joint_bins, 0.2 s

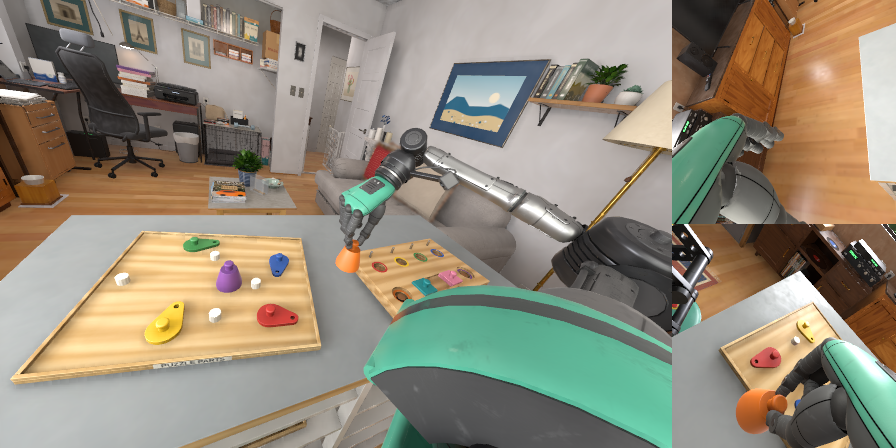R joints 84 118 -59 108 139 -89 -76, 331 -448 171, 2 0 -100, 30 95 1, 6, tips 15 32 124, 16 60 126, 7 46 63, -10 43 56, -22 41 51. L joints 126 55 -53 109 89 -115 51, 447 220 385, 0 0 -100, -100 0 0, 96, tips 15 12 123, 21 -106 124, 4 -106 125, -13 -107 122, -28 -104 102. Torso joints 151. Base. Head -55 20. Camera 178 -77 416, 43 -77 -47, -79 -57 21

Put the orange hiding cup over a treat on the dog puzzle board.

133 149 113 121 131 116 101 0 128 128 128 128 128 128 128 128 128 128 128 128 128 128 128 128 128 128 128 128 128 128 255 128 128 128 128 128 128 128 128 128 128 128 128 128 128 128 128 128 128 128 128 128
